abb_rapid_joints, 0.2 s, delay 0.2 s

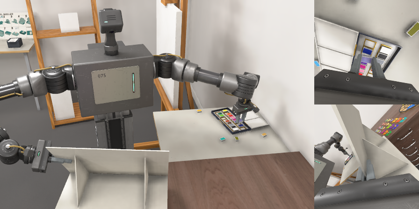R joints 83 82 -103 125 -11 31 -83, 418 -247 1065, 18 95 -27, 81 -30 -50, 3. L joints 83 46 112 97 66 -5 -45, 106 716 848, -12 6 -99, 11 -99 -7, 29. Torso joints 755. Base. Camera 1306 -180 1798, -82 26 -51, 30 95 0
T_ROB_R: MoveAbsJ [82.9,81.6,-102.7,124.6,-10.7,31.3,-83.5], vmax, fine, tool0;
T_ROB_R: g_MoveTo 2.8;
T_ROB_L: MoveAbsJ [82.6,45.9,111.8,96.9,66.5,-5.3,-45.1], vmax, fine, tool0;
T_ROB_L: g_MoveTo 29.1;
Set_torso [755.0];
Set_base [0.0,0.0,0.0];

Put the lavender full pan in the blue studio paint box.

T_ROB_R: MoveAbsJ [82.5,81.6,-102.9,124.5,-9.6,31.8,-83.7], vmax, fine, tool0;
T_ROB_R: g_MoveTo 0.2;
T_ROB_L: MoveAbsJ [80.5,46.8,113.5,96.3,66.0,-7.2,-49.6], vmax, fine, tool0;
T_ROB_L: g_MoveTo 24.3;
